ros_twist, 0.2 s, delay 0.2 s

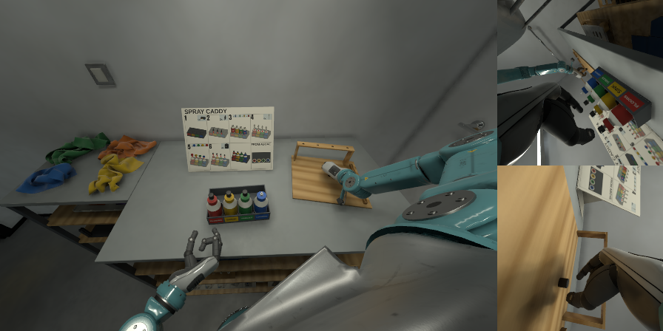R 364 -664 45, 23 -74 -63, 97 16 17, 18, tips 15 24 124, 15 69 125, 7 44 71. L 352 -48 142, 91 -40 -9, 40 92 0, 23, tips 15 -20 124, 15 -74 125, 6 -44 74. Base. Head -32 45. Camera 115 -44 615, 60 -38 -70, -54 -84 0

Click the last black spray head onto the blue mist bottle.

right_twist: {linear: {x: -0.001, y: 0.008, z: 0.014}, angular: {x: 0.63, y: 0.21, z: -0.23}}
right_gripper: {position: 0.017}
right_thumb: {thumb_x: 0.000, thumb_y: 0.000, thumb_z: 0.000}
right_index: {index_x: 0.000, index_y: 0.000, index_z: 0.000}
right_middle: {middle_x: 0.000, middle_y: -0.001, middle_z: 0.007}
left_twist: {linear: {x: 0.000, y: 0.000, z: 0.000}, angular: {x: 0.00, y: 0.00, z: 0.00}}
left_gripper: {position: 0.023}
left_thumb: {thumb_x: 0.000, thumb_y: 0.000, thumb_z: 0.000}
left_index: {index_x: 0.000, index_y: 0.000, index_z: 0.000}
left_middle: {middle_x: 0.000, middle_y: 0.000, middle_z: 0.000}
cmd_vel: {linear: {x: 0.000, y: 0.000}, angular: {z: 0.00}}
head: {pan: 0.00, tilt: 0.00}
